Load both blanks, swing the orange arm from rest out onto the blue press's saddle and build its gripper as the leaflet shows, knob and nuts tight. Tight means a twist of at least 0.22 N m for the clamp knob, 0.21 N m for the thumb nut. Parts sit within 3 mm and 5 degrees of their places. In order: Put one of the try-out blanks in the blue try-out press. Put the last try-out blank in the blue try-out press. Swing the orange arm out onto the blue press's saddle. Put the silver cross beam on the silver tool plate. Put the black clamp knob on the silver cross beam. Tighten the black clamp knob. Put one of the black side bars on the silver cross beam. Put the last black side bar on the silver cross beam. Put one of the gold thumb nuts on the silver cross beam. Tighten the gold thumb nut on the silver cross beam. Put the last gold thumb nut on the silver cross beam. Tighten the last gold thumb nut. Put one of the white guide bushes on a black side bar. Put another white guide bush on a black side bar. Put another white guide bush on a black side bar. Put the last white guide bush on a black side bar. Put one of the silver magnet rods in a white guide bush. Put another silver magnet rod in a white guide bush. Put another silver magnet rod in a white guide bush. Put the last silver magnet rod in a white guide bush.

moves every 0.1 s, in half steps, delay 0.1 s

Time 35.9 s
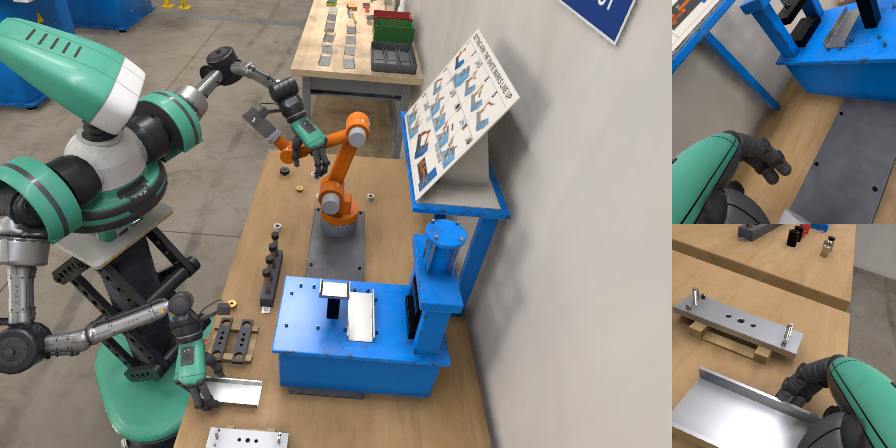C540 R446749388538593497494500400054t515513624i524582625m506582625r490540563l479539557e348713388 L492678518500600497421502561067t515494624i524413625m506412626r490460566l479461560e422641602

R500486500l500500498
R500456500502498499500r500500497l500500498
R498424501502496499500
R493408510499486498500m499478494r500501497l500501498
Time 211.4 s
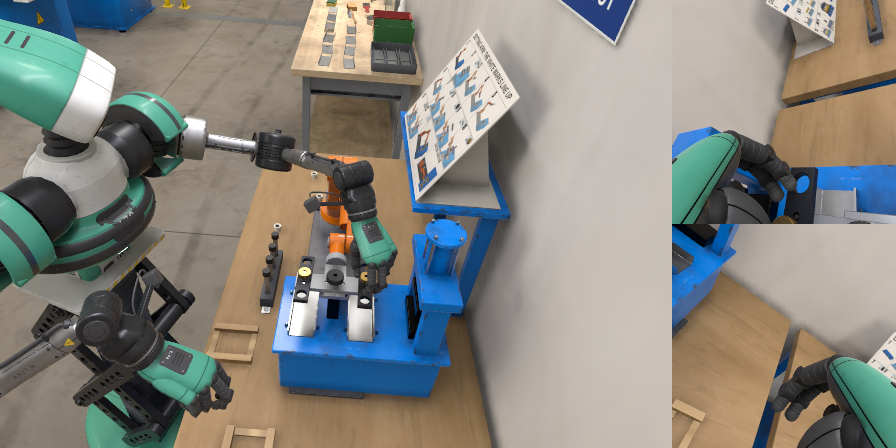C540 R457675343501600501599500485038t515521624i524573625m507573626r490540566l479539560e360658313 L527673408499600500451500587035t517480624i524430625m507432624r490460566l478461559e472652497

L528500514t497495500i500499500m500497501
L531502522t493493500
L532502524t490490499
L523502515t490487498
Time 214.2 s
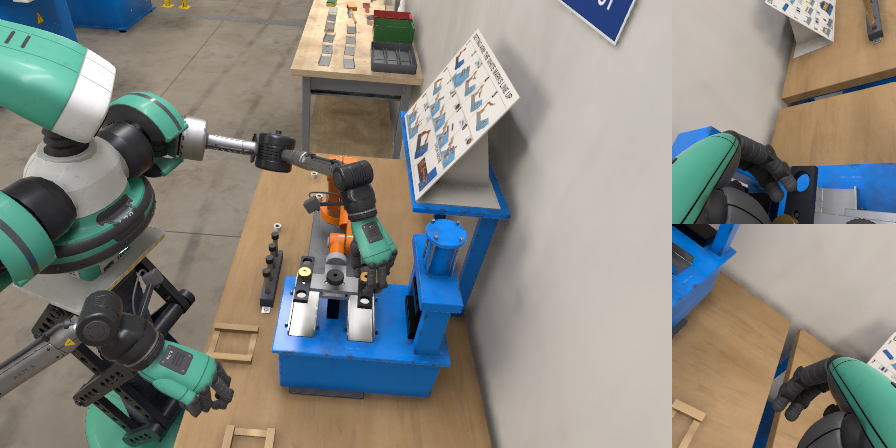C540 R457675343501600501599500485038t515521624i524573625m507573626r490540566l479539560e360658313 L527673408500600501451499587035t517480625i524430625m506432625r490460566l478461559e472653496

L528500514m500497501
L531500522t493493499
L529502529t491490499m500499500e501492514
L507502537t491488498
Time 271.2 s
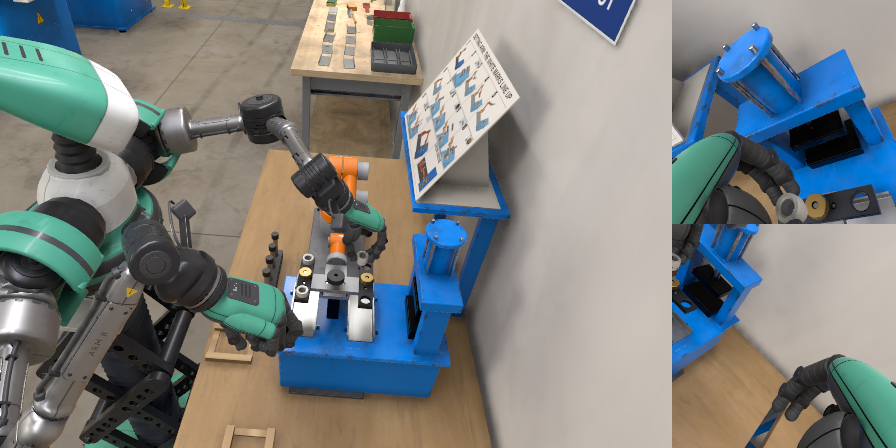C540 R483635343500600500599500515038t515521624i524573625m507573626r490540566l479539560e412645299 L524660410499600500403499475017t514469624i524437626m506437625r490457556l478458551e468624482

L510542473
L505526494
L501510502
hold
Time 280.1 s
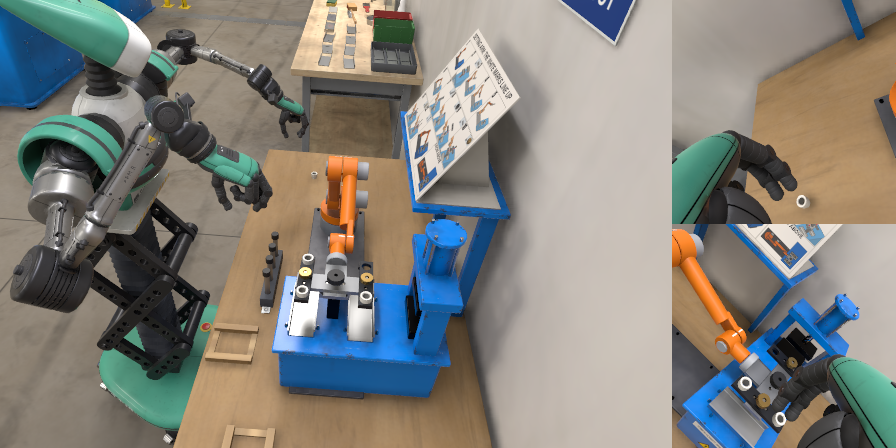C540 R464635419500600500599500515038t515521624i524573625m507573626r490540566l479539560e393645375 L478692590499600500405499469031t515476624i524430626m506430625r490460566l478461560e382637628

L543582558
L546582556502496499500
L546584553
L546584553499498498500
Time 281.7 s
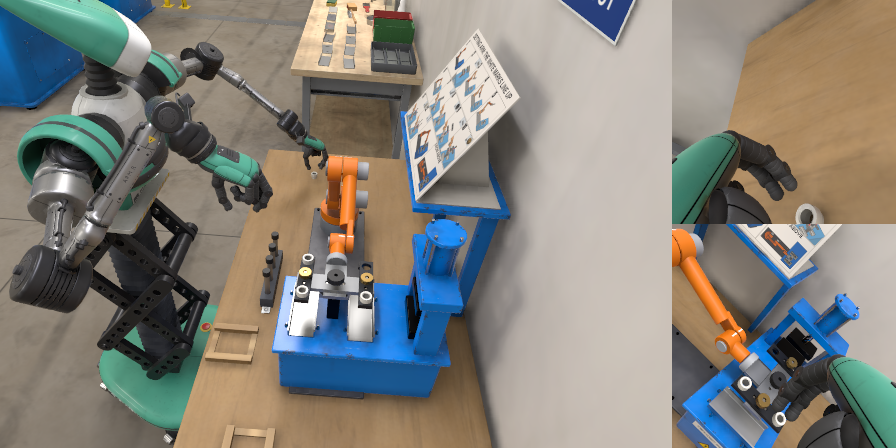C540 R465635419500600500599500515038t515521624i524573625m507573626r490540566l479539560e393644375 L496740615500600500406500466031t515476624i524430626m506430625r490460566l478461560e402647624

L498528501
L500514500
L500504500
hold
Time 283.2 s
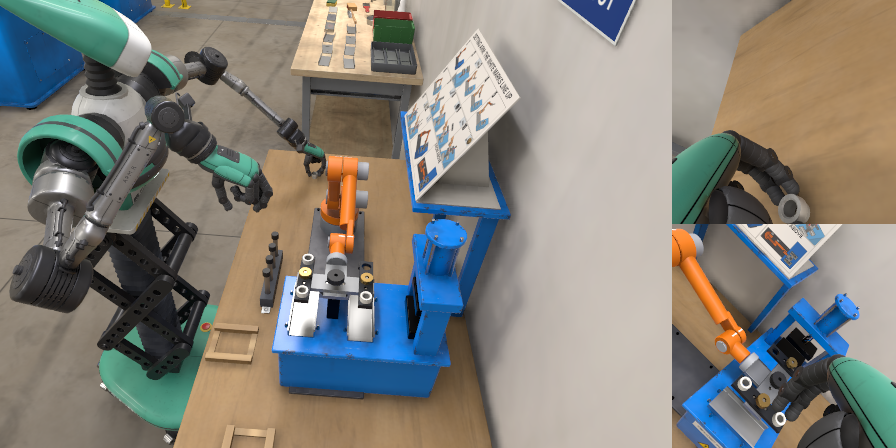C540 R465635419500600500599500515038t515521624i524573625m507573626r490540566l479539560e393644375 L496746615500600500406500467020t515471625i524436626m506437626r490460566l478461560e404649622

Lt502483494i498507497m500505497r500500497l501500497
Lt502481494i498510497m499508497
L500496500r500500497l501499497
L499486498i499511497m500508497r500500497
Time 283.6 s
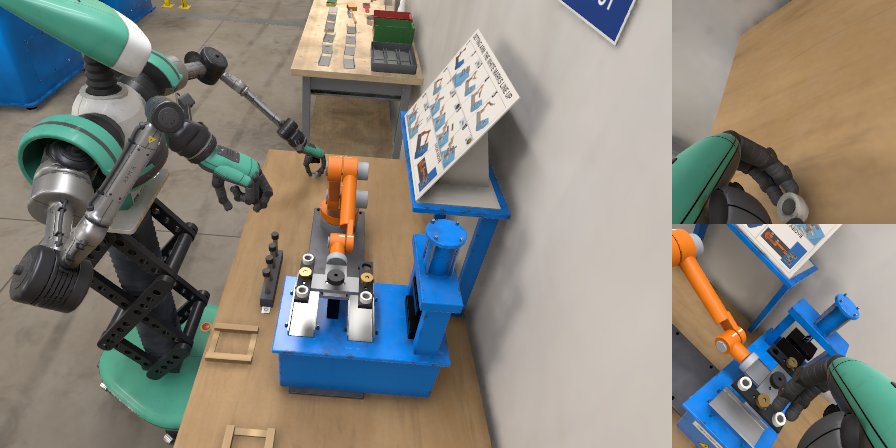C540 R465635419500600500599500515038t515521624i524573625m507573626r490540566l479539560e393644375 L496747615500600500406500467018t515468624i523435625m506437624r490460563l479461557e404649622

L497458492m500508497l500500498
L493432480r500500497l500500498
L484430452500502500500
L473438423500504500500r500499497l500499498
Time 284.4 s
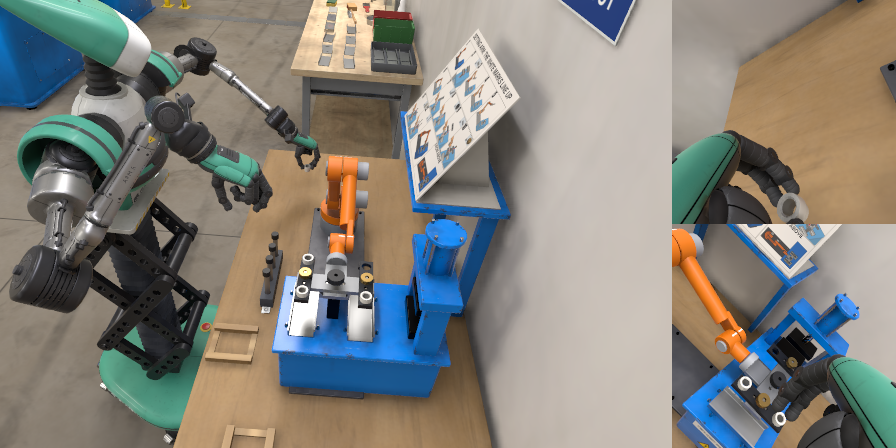C540 R464635419500600500599500515038t515521624i524573625m507573626r490540566l479539560e393644375 L488724593501600500405501470017t515469624i524436625m506437624r490459558l479459552e396643626

L466450403500504503500
L466448403500506503500r500498499
L469448404e530494493
L470452408498504501500
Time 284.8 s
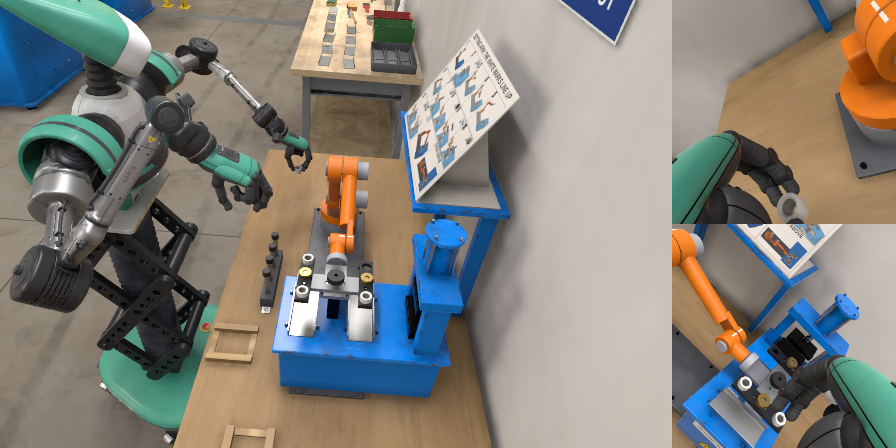C540 R464635419500600500599500515038t515521624i524573625m507573626r490540566l479539560e393644375 L481713572500600500404500473017t515469624i524436625m506437624r490458556l478458551e398643625

L476460423
L481472444
L490484470501502502500
hold
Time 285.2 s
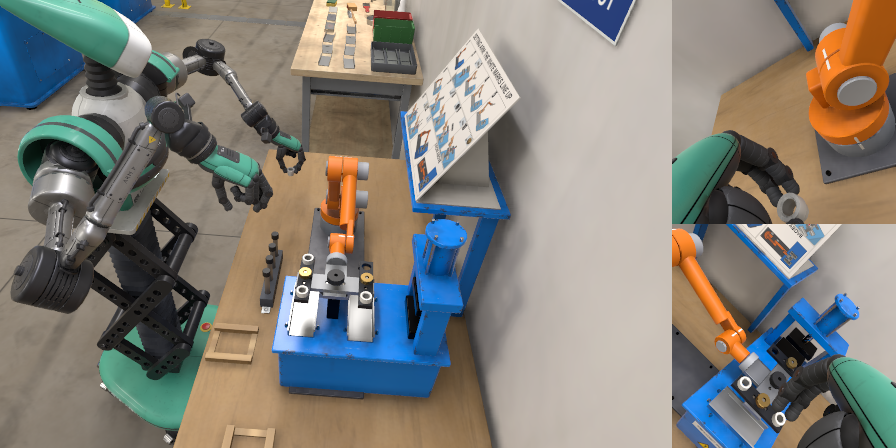C540 R465635419500600500599500515038t515521624i524573625m507573626r490540566l479539560e394645375 L476705558500600500403500474017t515469624i524436625m506437624r490457556l478458551e405642623

hold
L500500500
hold
hold
L499500498
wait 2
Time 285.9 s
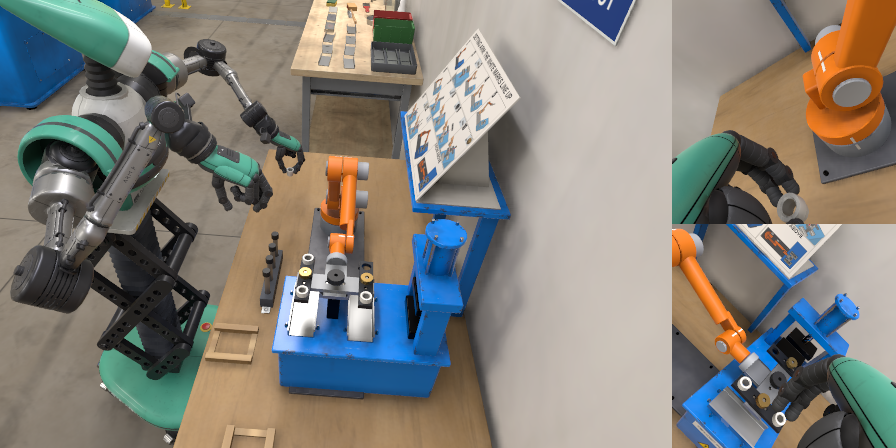C540 R465635419500600500599500515038t515521624i524573625m507573626r490540566l479539560e394645375 L476705557500600500403500475017t515469624i524436625m506437624r490457556l478458551e406642623

hold
B500498500
B502491500
B504481500
L501498492500500500500 B506470500
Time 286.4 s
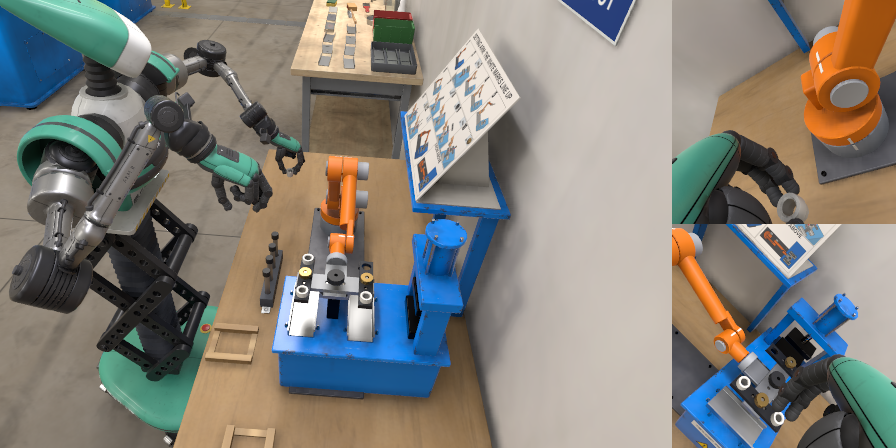C540 R465634418500600499599500515038t515521624i524573625m507573626r490540566l479539560e394645374 L476705556500600500403500475017t515469624i524436625m506437624r490457556l478458551e406642621

B507461499
B509453499
B510447499
B511443499
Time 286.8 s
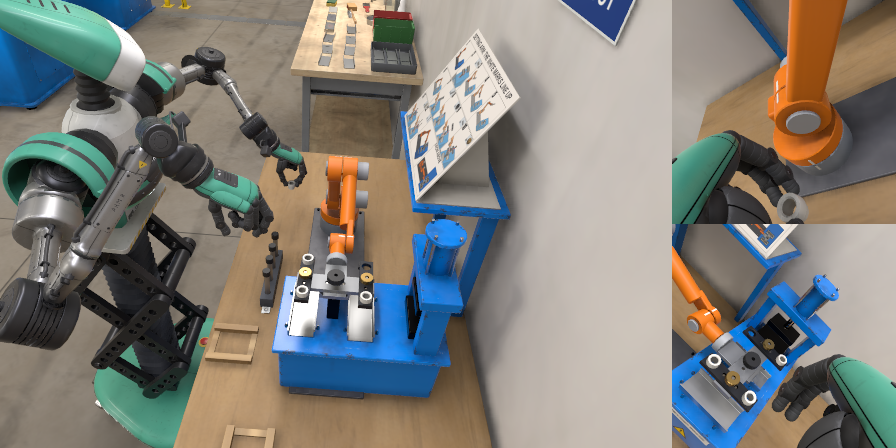C540 R467635398500600500599500515038t515521624i524573625m507573626r490540566l479539560e396645357 L479705536500600500403500475017t515469624i524436625m506437624r490457556l478458551e408642605

B512440499
B512439500
B512440500
B511443499
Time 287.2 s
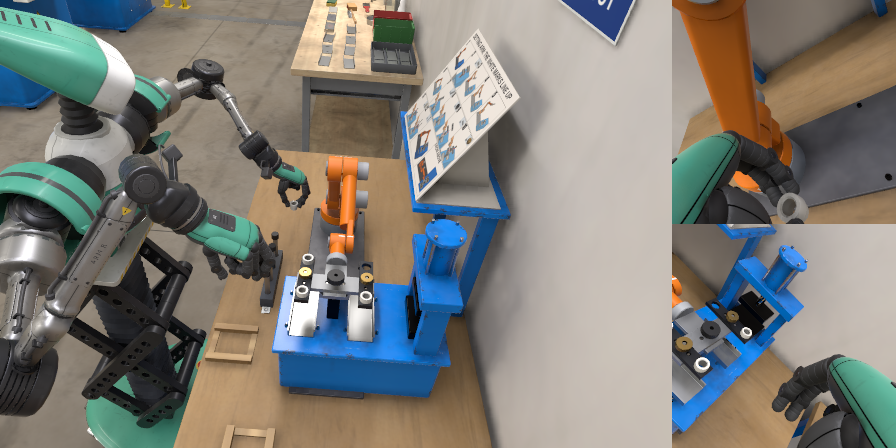C540 R471635371500600500599500514038t515521624i524573625m507573626r490540566l479539560e399645331 L483705509500600500403500475017t515469624i524436625m506437624r490457556l478458551e412642579

B510448499
B509454499
B508462500
B506472500
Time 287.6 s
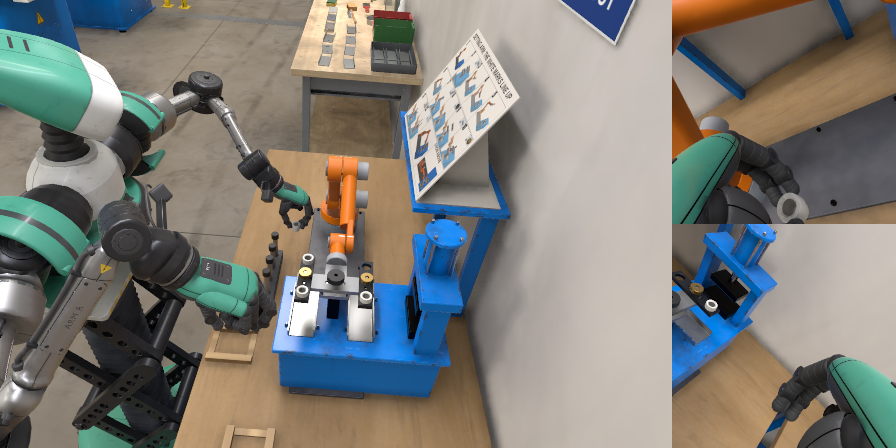C540 R473635349500600500599500514038t515521624i524573625m507573626r490540566l479539560e402645308 L486705487500600500403500476017t515469624i524436625m506437624r490457556l478458551e416642556

B504482500
Lt503483494i498511496 B501491500
hold
hold
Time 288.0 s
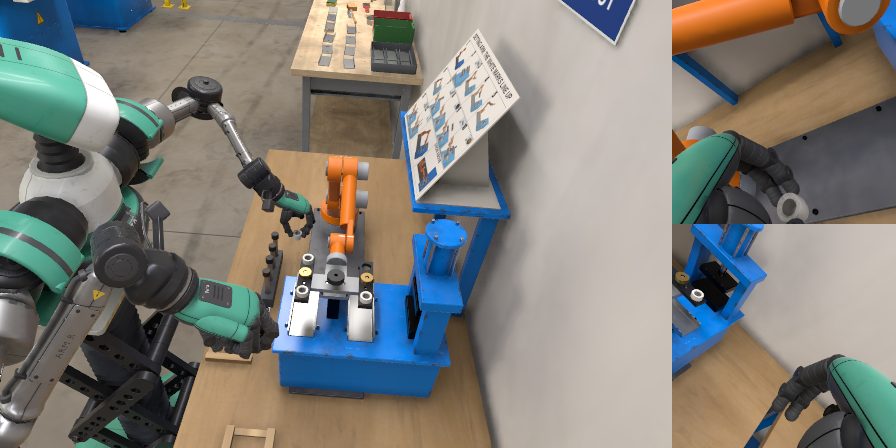C540 R475635342500600500599500514038t515521624i524573625m507573626r490540566l479539560e403645299 L487705480500600500403500476017t515469624i524436625m506437624r490457556l478458551e417642547

hold
hold
hold
hold
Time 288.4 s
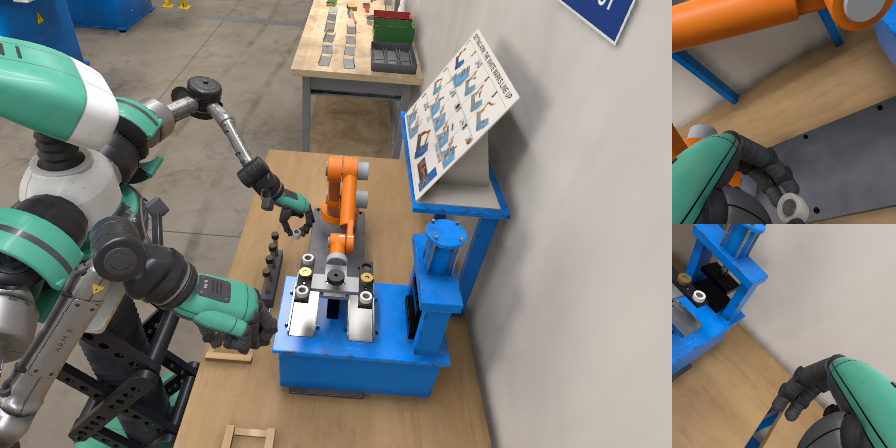C540 R474635343500600500599500514038t515521624i524573625m507573626r490540566l479539560e403645299 L486705481500600500403500476017t516469624i524436625m506438624r490457556l478458551e417642547

hold
hold
L503468483
L506434461
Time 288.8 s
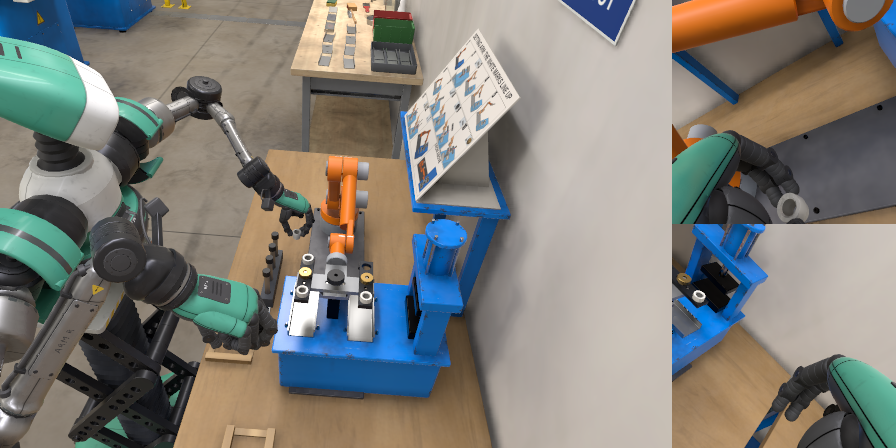C540 R474635343500600500599500514038t515521624i524573625m507573626r490540566l479539560e403645299 L486704481500600500403500475017t516469624i524436625m506438624r490457556l478458551e417642547

L507414448
L507408445
L509406444
L511406445e559466459
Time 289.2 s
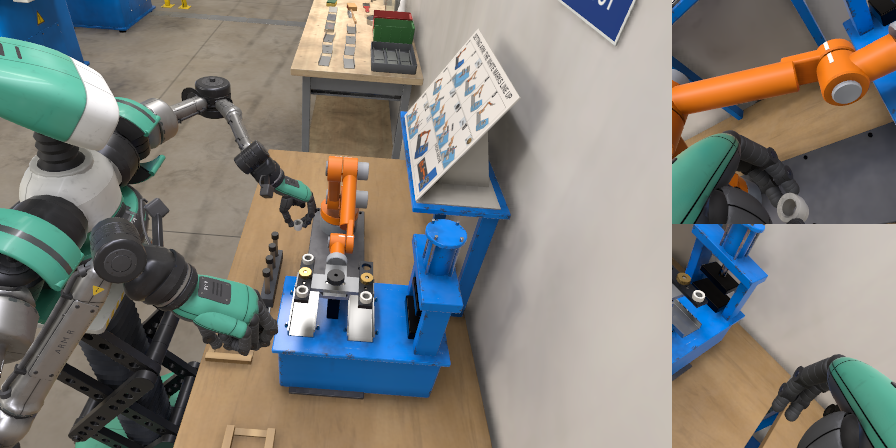C540 R474635343500600500599500514038t515521624i524573625m507573626r490540566l479539560e403645299 L488686469500600500403500475017t516469624i524436625m506438624r490457556l478458551e425640543

L518410440
L527416435
L541430430
L556446427
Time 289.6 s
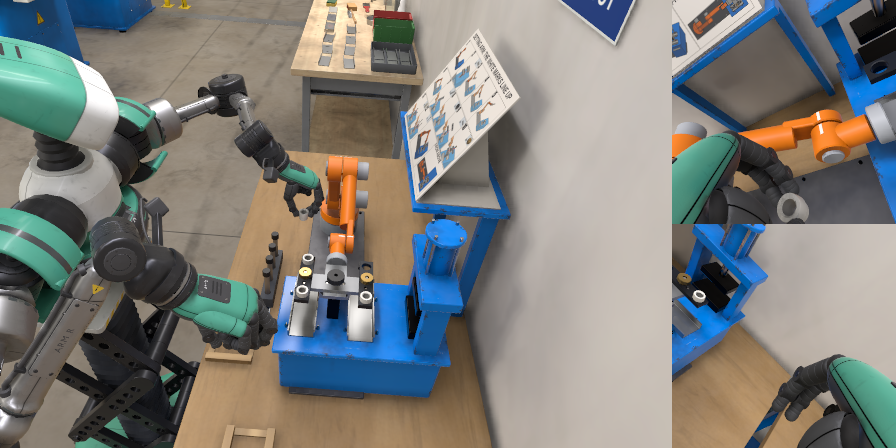C540 R474635343500600500599500514038t515521624i524573625m507573626r490540566l479539560e403644299 L492669458500600500403500475017t516469624i524436625m506438624r490457556l478458551e439633532

L570464426e556476424
L580480429
L585494433
L587502433
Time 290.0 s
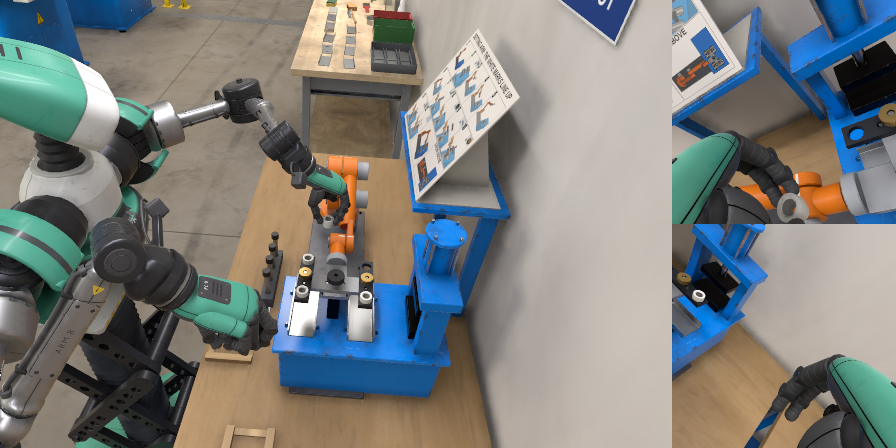C540 R474635343500600500599500514038t515521624i524573625m507573626r490540566l479539560e403645299 L508660440499600500403499475017t516469624i524436625m506438624r490457556l478458551e451628515

L587510436
L582516440e524500418
L558532460
L530542480
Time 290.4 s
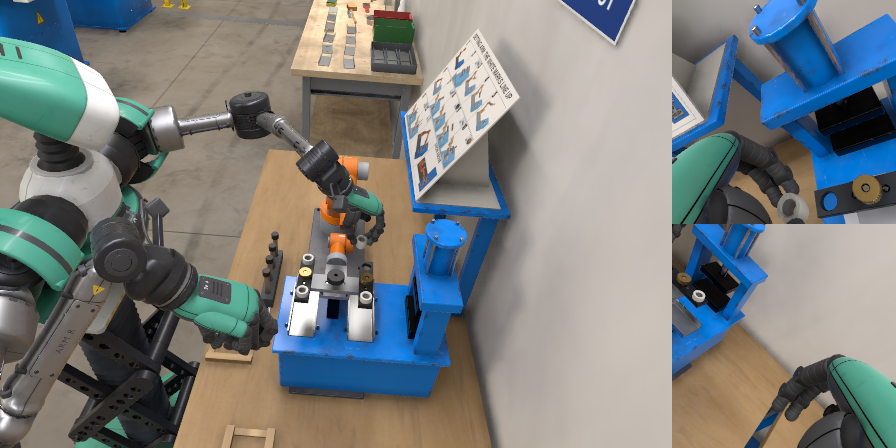C540 R474635343500600500599500514038t515521624i524573625m507573626r490540566l479539560e403645299 L526662427499600500403499476017t516469624i524436625m506438624r490457556l478458551e459628496

L512532496
hold
L501502504
hold
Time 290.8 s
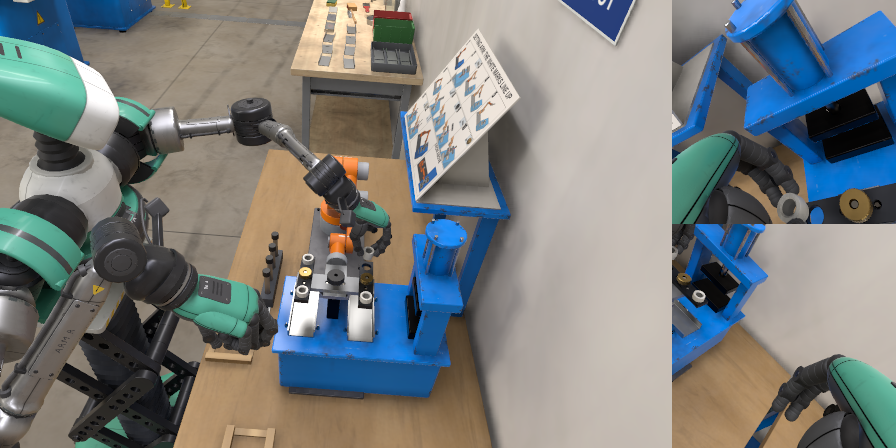C540 R474635343500600500599500514038t515521624i524573625m507573626r490540566l479539560e403644299 L528667425500600500403500476017t516469624i524436625m506438624r490457556l478458551e460630492

hold
hold
L498518494
L496532491501502502500
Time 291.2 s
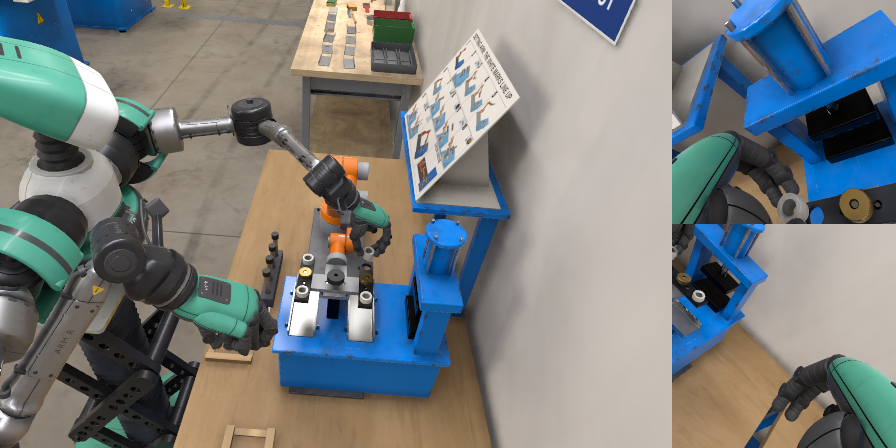C540 R474635343500600500599500514038t515521624i524573625m507573626r490540566l479539560e403644299 L528668425500600500403500475017t516469624i524436625m506438624r490457556l478458551e460630493

L498528494t501483495i498511497
L503514500
L504510505
L502510506
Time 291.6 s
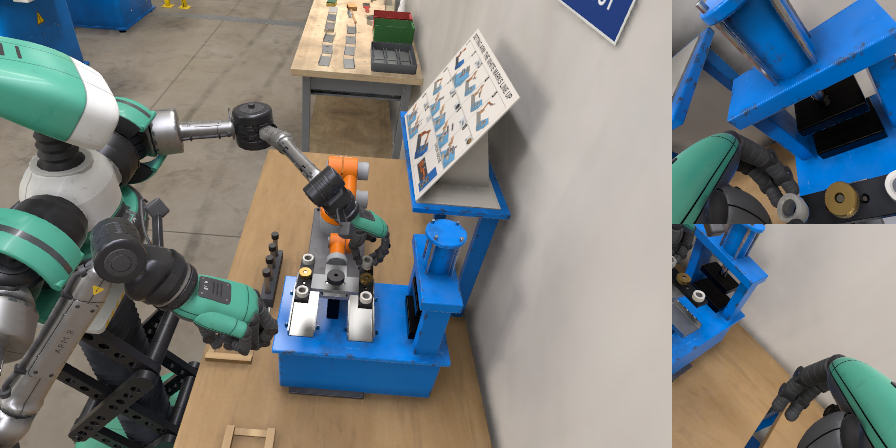C540 R474635343500600500599500514038t515521624i524573625m507573626r490540566l479539560e403644299 L528673424499600501403499476017t515469624i524437625m506438624r490457556l478458551e460633492

L500512503
L497514500
L497512500
hold
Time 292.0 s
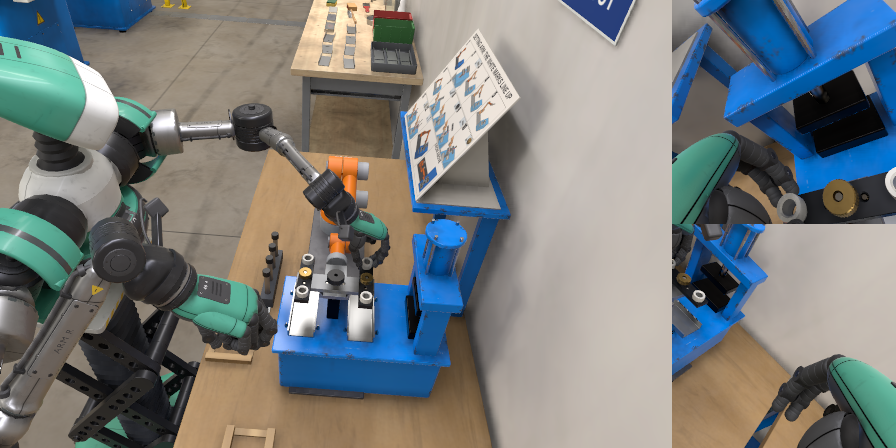C540 R474635343500600500599500514038t515521624i524573625m507573626r490540566l479539560e403644299 L528676425499600501403500476017t515469624i524436625m506438624r490457556l478458551e460634492

hold
hold
hold
hold
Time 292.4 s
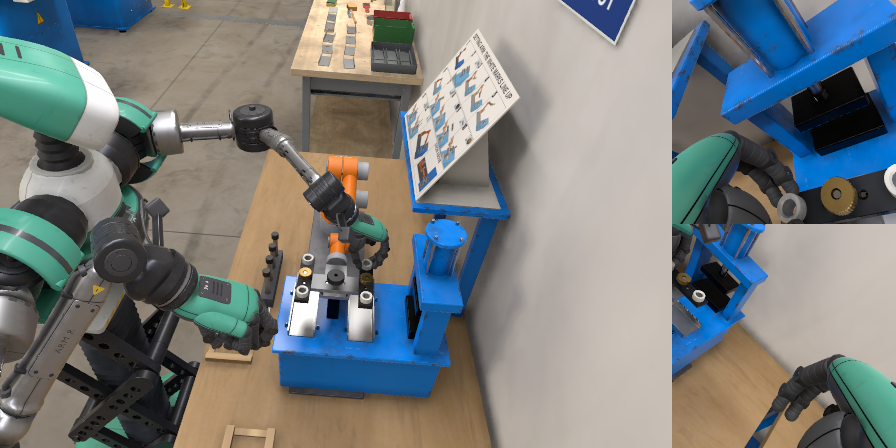C540 R474635343500600500599500514038t515521624i524573625m507573626r490540566l479539560e403644299 L528676425499600500403499476017t515469624i524436625m506438624r490457556l478458551e460634493

L500500500t501491498i499505499m500504499
Lt501500500i500500501m500501500
Lt500501500i500499500m500499500
Lt500501500i500498500m500498500
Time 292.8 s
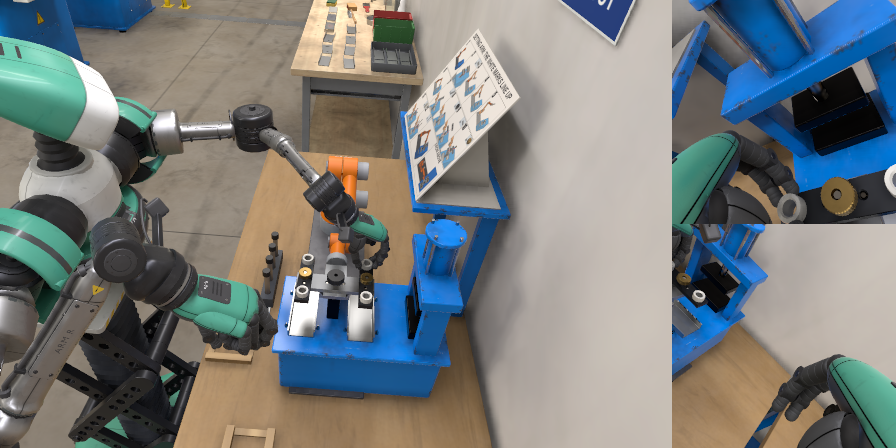C540 R474635343500600500599500514038t515521624i524573625m507573626r490540566l479539560e403644299 L528676425499600500403499476020t515470624i524435626m506437625r490457556l478458551e460634493

Lt500502500i500498499m500498500
Lt500502500i500497500m500497500
L500496500t500504500i500497500m500495500
L500488500t500503500m500495500
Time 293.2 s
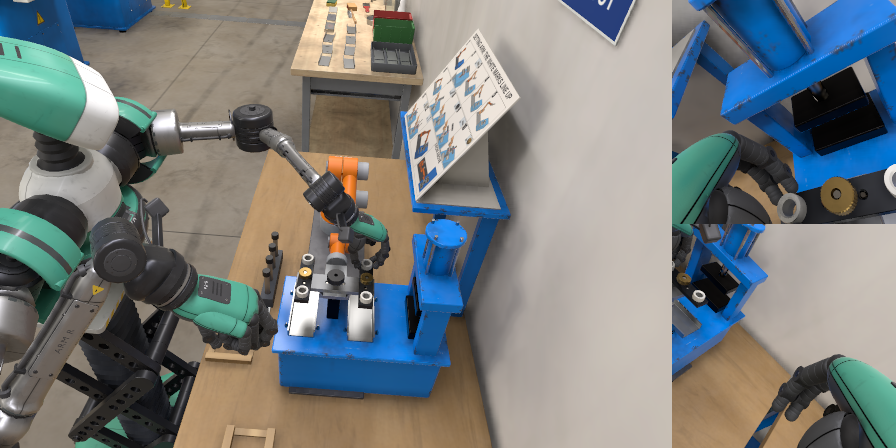C540 R474635343500600500599500514038t515521624i524573625m507573626r490540566l479539560e403644299 L528676425499600501403499476024t515473624i524433626m506435624r490457556l478458551e460634492

L500460500m500497500r500501502l500501501
L496434495500504500500m500499501r500504503l501503503e498466497
L482422476500512500500t500501500r500501505l501502505e499460488
L466422453500520500500r500501504e499464481
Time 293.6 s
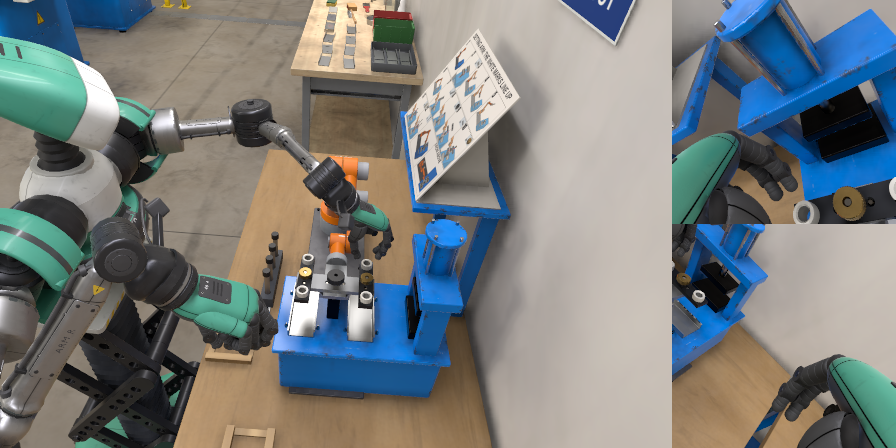C540 R474635343500600500599500514038t515521624i524573625m507573626r490540566l479539560e403644299 L528666424499600501402499479030t515475624i524431626m506431625r490459558l478461553e460630492

L453434443500530500500r500499505e498472487
L444448447500536500500r500501505l500499503
L438472476500536500500
L435488513497536500500r500500502l500500502
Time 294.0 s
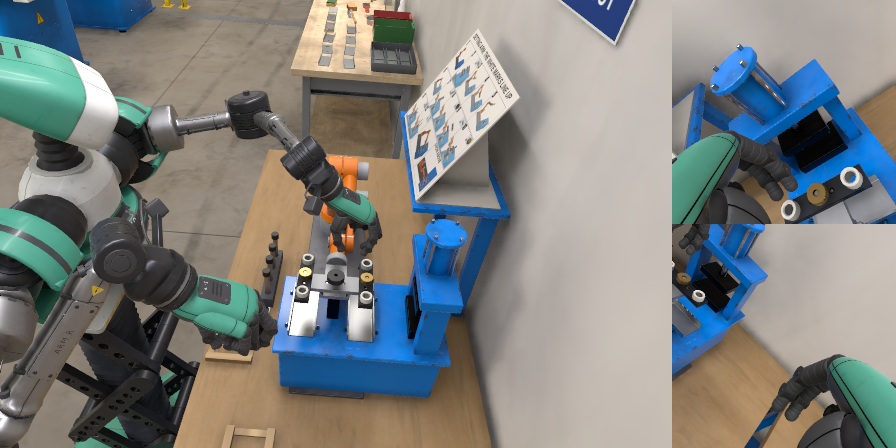C540 R474635342500600500599500514038t515521624i524573625m507573626r490540566l479539560e403644299 L517654412500600501400500502030t515476624i524431626m506431625r490460564l479460557e459624490

L435506550498538501500r500500501l500500501
L434518576498536501500
L431524585498536501500l500500501e454526616
L431526585500536503500e443526611
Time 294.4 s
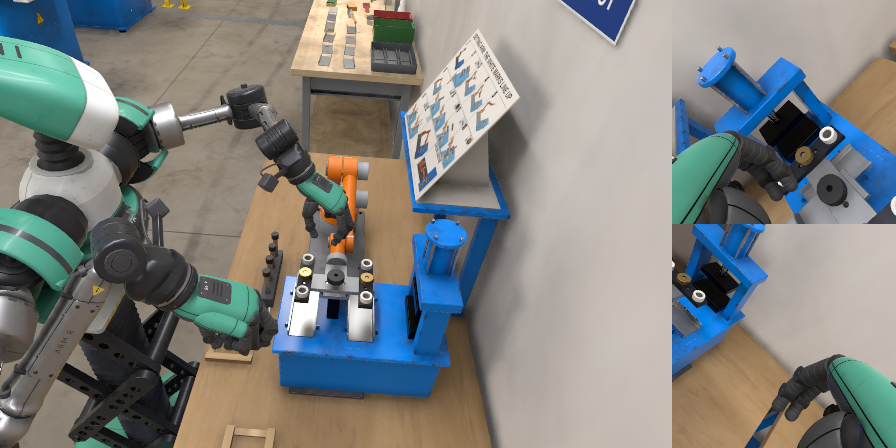C540 R474635343500600500599500514038t515521624i524573625m507573626r490540566l479539560e403644299 L503655424501600500404501528030t515476624i524431626m506431625r490460566l478460559e455628507

L431524585500536503500e433528604
L432524587500536503500l501501501e419526602
L434528586501536502500e408522595
L434530583501536502500
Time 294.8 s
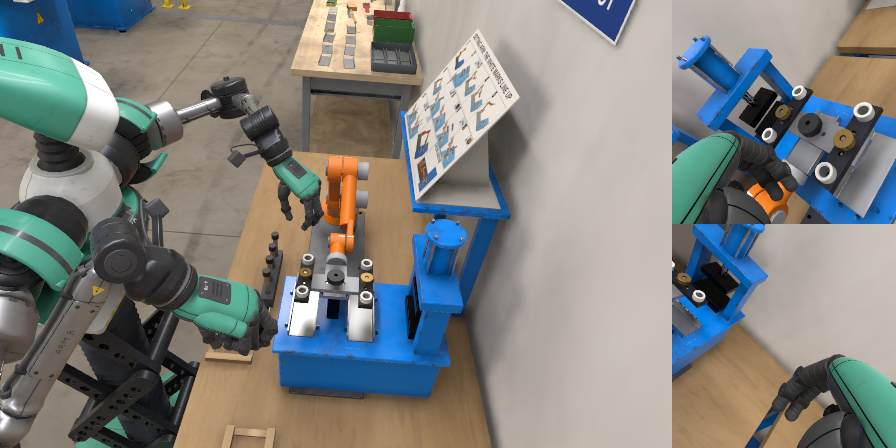C540 R474635343500600500599500514038t515521624i524573625m507573626r490540566l479539560e403645299 L488661442501600500415501553030t515476624i524431626m506431625r490460566l479461560e440634531

L439542572500536503500
L446554562500536503500
L456568545500538503500
L465582530498538501500
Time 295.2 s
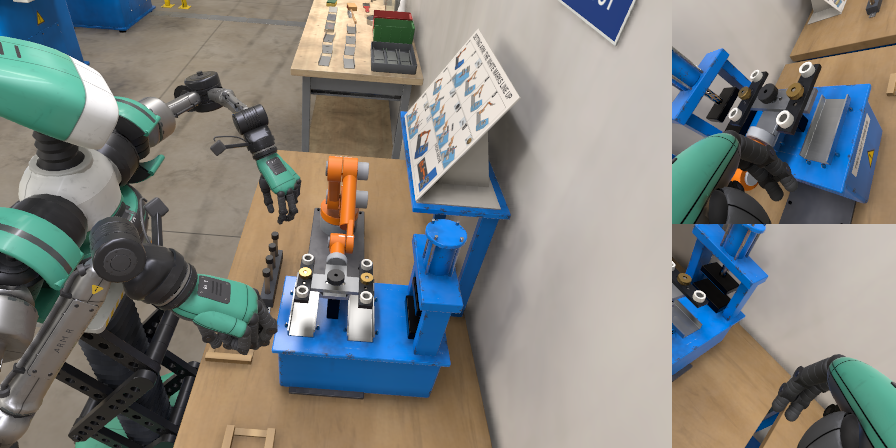C540 R474635343500600500599500514038t515521624i524573625m507573626r490540566l479539560e403644299 L475671457501600500433500574030t515476624i524431626m506431625r490460566l479461560e419637546

L475596516498536501500
L479604505500536500500
L483608497500536500500
L485606496500532500500
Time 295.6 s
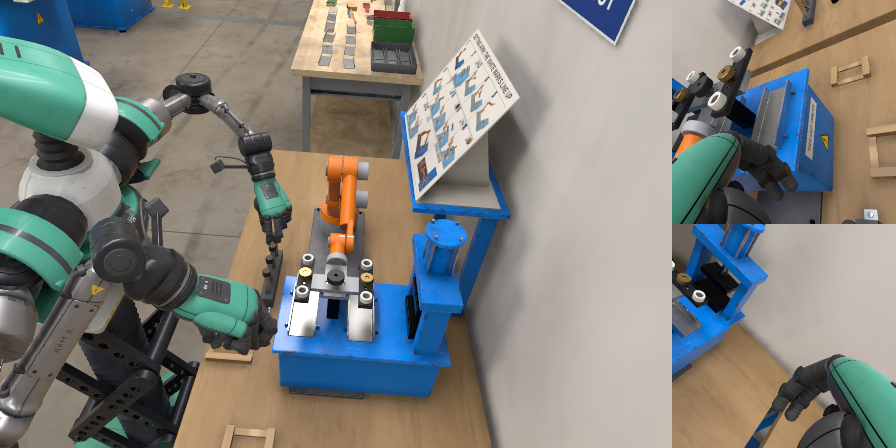C540 R474635343500600500599500514038t515521624i524573625m507573626r490540566l479539560e403644299 L470692459500600500456500590030t515476624i524431626m506431625r490460566l479461560e410641549

L489588498500522500500
L494566499500512500500
L497536500
hold
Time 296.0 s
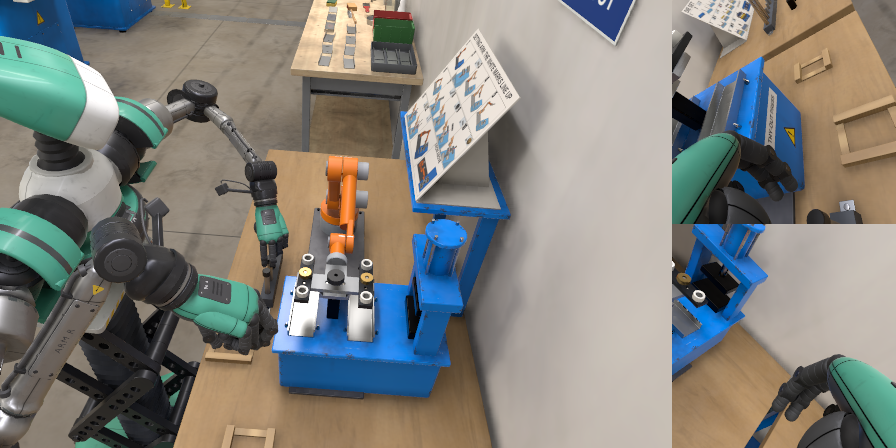C540 R474635343500600500599500514038t515521624i524573625m507573626r490540566l479539560e403644299 L468708458500600500469500595030t515476624i524431626m506431625r490460566l479461560e413646548

hold
hold
hold
L503528500i500501500
L503554500t500495499i500503499m500502499r500500499l500500499
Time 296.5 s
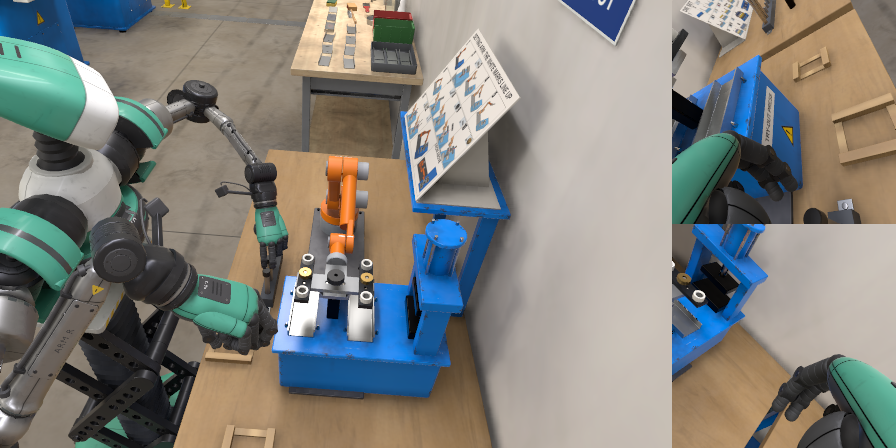C540 R474635343500600500599500514038t515521624i524573625m507573626r490540566l479539560e403644299 L468710458500600500470500595030t515476624i524431626m506431625r490460566l479461560e413646548

L500556500t500498500i500501500m501501500r499500500e512510493
L500542500t500496500i500502500m500502500r500500499
L500522500t501494499i499503499m500503499r500499498l500499498
L498508501t500501500i500499500m500500501r500500501l500500501
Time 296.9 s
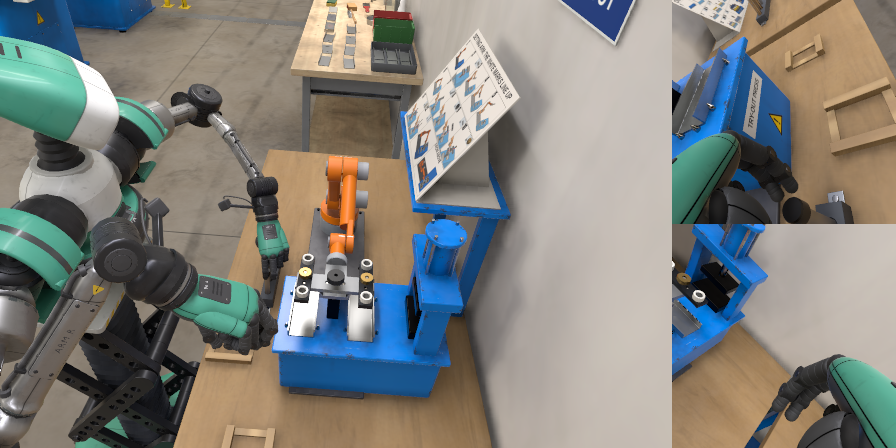C540 R474635343500600500599500514038t515521624i524573625m507573626r490540566l479539560e403644299 L468721458500600500470500595025t515472624i524433625m506432625r490460565l479461559e415648547

L498500501502498499500i500498500m500499500r500500501l500500501
L500500500
hold
Lt500498500i500502500m500503500
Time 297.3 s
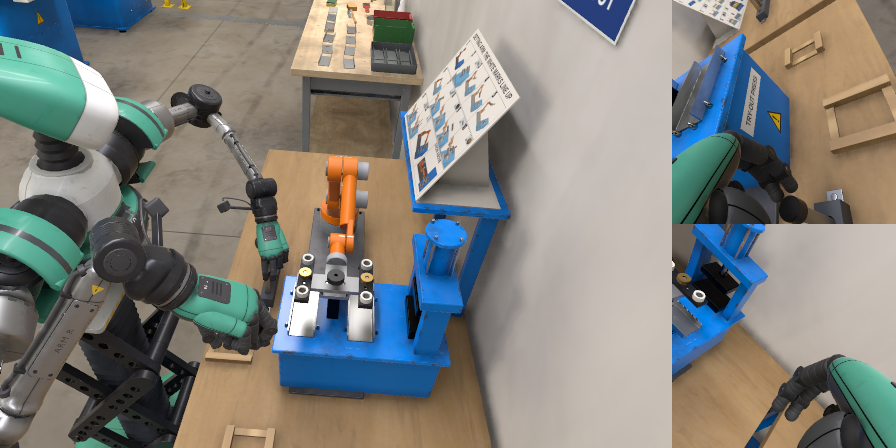C540 R474635343500600500599500514038t515521624i524573625m507573626r490540566l479539560e403644299 L468722458500600500469500595027t515473624i524432625m506432625r490460566l478461560e415649547

L500502500t500496500i500504500m500504500
L499504498498502501500i500504500m500504500
Lt500497500i500505500m500504500
Lt500497500i500505500m500504500
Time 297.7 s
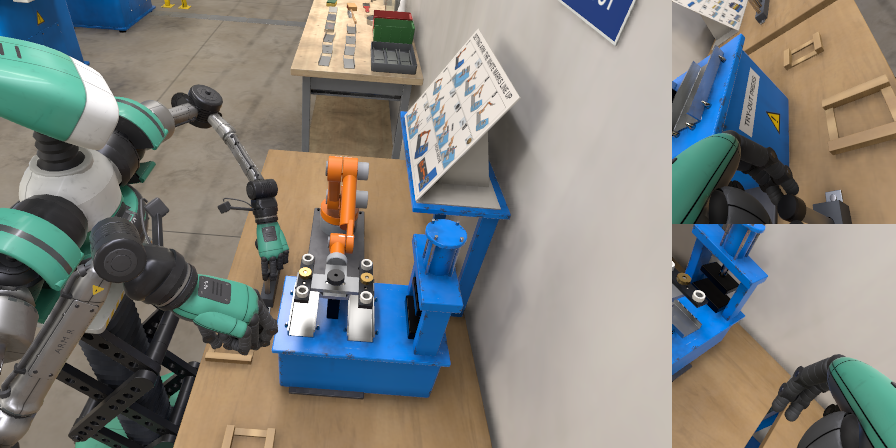C540 R474635343500600500599500514038t515521624i524573625m507573626r490540566l479539560e403644299 L468722458500600500470500595020t515470624i524436625m506436625r490460566l478461560e415649546

Lt500502500i500502500m500504500
Li500499500m500504500
L498496501m500505500
L500486500t501494499i500503499m500501499
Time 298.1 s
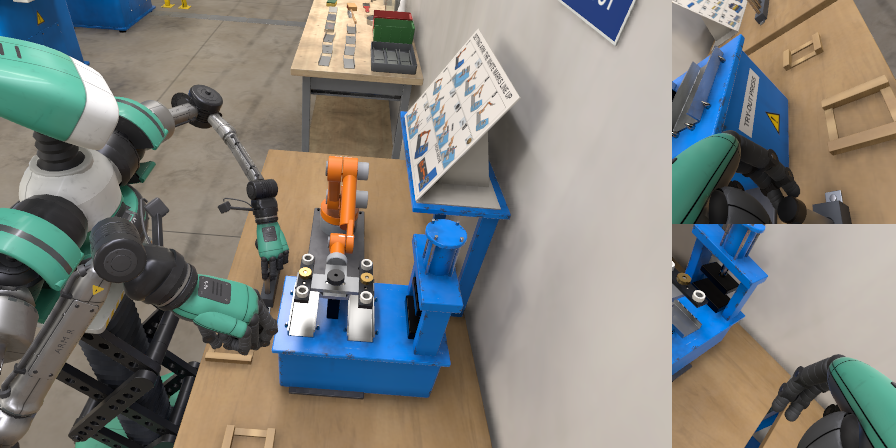C540 R474635343500600500599500514038t515521624i524573625m507573626r490540566l479539560e403644299 L468722458500600500470500595019t515472624i524437626m506441625r490460566l478461560e415649546

L502458499t501488497i499507498m500502498r500500497l501500498
L500428493t501490498
L497410475i499504499r500500497l501499497
L492404456t500496499i500502500m500502500r500500497l501500497
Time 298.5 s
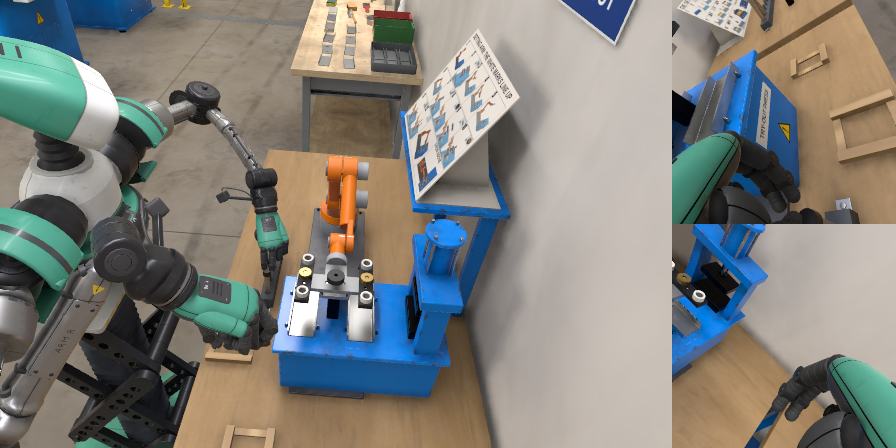C540 R474635343500600500599500514038t515521624i524573625m507573626r490540566l479539560e403644299 L468711457500600500470500595005t516462622i523443624m506443623r490460563l479461558e414647547

L493410443t499506503i501497502m500499502r500500503l500500502
L496444461t499503503i501500502m500500502
Lt499501502m500500501
Lt500495499i500503499m500503499
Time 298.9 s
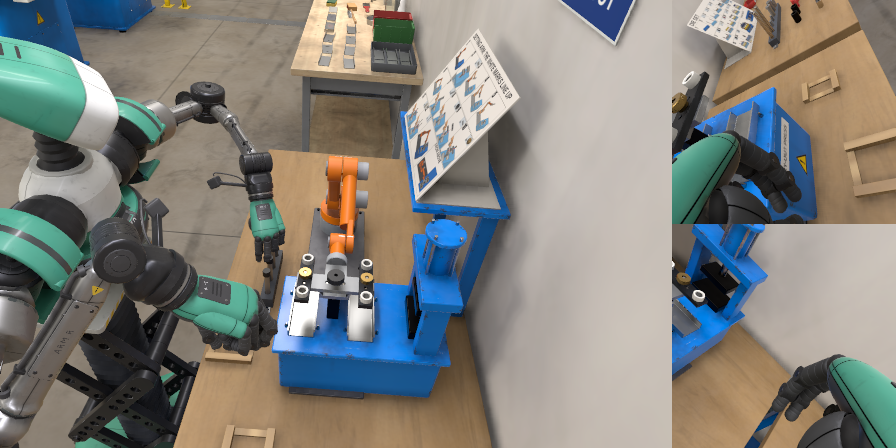C540 R474635342500600500599500514038t515521624i524573625m507573626r490540566l479539560e403644299 L467696448500600500470500595008t515465625i524442626m506443625r490460565l479461559e420645545

L498500501t500499500i500500499m500499500
L507502492t500507500i500493500m500493500
L518506484t500512501i500488501m500488501
L515524514t500510500
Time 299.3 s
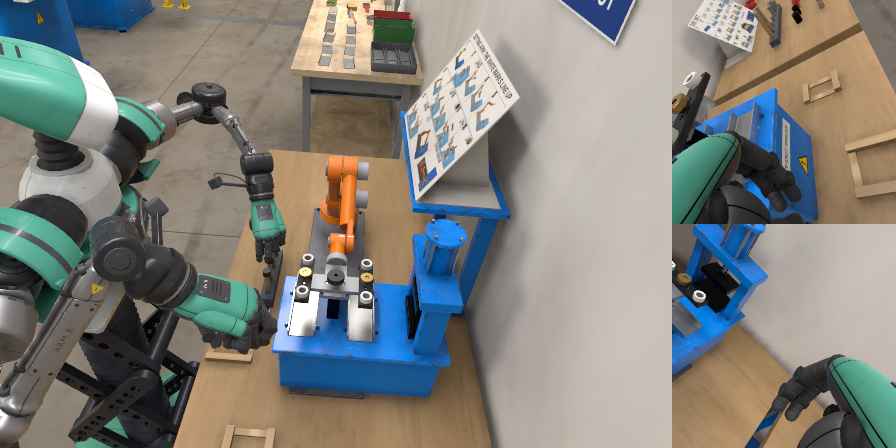C540 R474635343500600500599500514038t515521624i524573625m507573626r490540566l479539560e403644299 L468696447500600500470500595012t515466624i524440625m506440625r490460566l479461559e421645545

L501544559
L493554568
L492556546
L497540522
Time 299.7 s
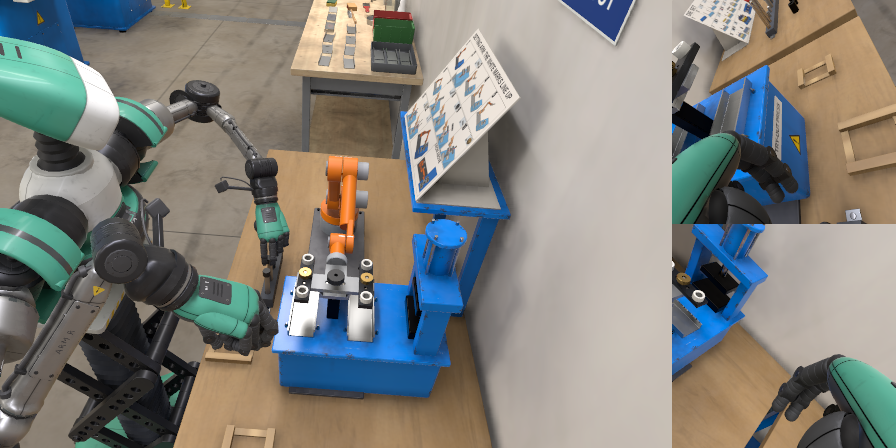C540 R474635343500600500599500514038t515521624i524573625m507573626r490540566l479539560e403644299 L468706457500600499470500595027t515474624i524432626m506433626r490460566l479461559e415645547

hold
L502502499
L502500499502498499500
hold
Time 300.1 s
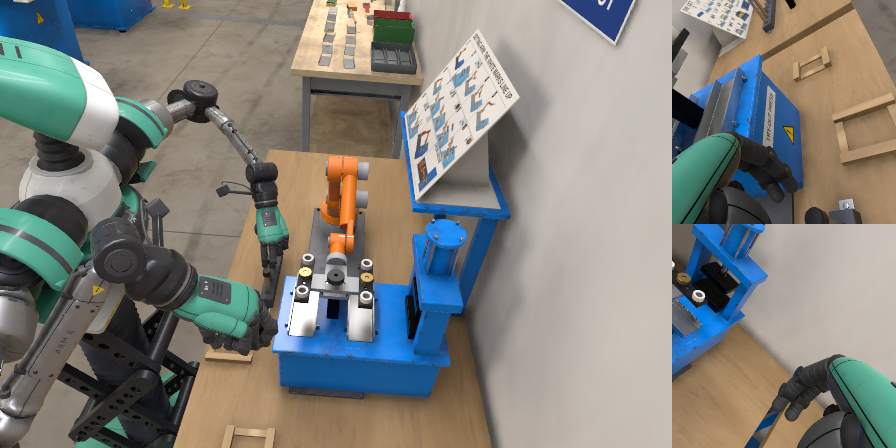C540 R474635343500600500599500514038t515521624i524573625m507573626r490540566l479539560e403644299 L468710458500600500470500595027t515474624i524432626m506432626r490460566l479461559e413646548

L497498500500500500500
hold
L500520500
L500548500
